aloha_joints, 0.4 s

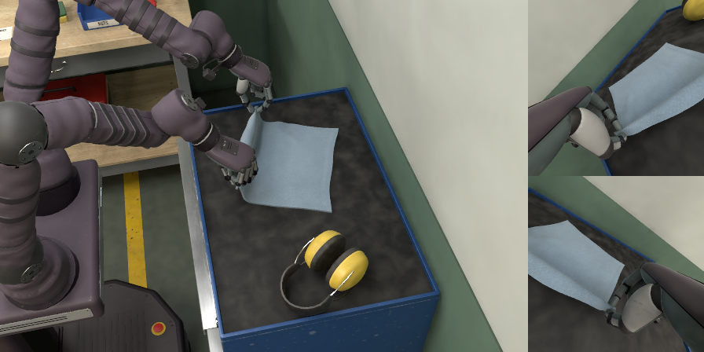R joints -38 19 -6 129 -75 44 108, 535 -40 1027, 0 0 -100, 94 -33 0, 0, tips 15 32 139, 16 50 139, 7 37 66, -10 36 58, -23 36 52. L joints 3 17 11 114 -38 19 14, 619 198 1026, 0 0 -100, -94 33 0, 0, tips 16 -33 139, 15 -50 139, 7 -37 66, -9 -36 58, -23 -36 52. Torso joints 530. Camera 465 -958 2062, 9 66 -74, 98 -19 -5
[0.050, 0.289, 0.190, 1.989, -0.666, 0.336, 0.243, 0.00, 0.016, -0.033, 0.139, 0.015, -0.050, 0.139, 0.007, -0.037, 0.066, -0.009, -0.036, 0.058, -0.023, -0.036, 0.052, -0.666, 0.330, -0.106, 2.248, -1.314, 0.767, 1.885, 0.00, 0.015, 0.032, 0.139, 0.016, 0.050, 0.139, 0.007, 0.037, 0.066, -0.010, 0.036, 0.058, -0.023, 0.036, 0.052, 0.530]

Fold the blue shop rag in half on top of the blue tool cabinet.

[0.055, 0.296, 0.210, 1.953, -0.649, 0.369, 0.228, 0.00, 0.016, -0.042, 0.137, 0.016, -0.043, 0.137, 0.007, -0.037, 0.066, -0.009, -0.036, 0.058, -0.023, -0.036, 0.052, -0.659, 0.327, -0.103, 2.219, -1.287, 0.775, 1.840, 0.00, 0.016, 0.042, 0.136, 0.017, 0.043, 0.137, 0.007, 0.037, 0.066, -0.010, 0.037, 0.058, -0.023, 0.036, 0.052, 0.530]
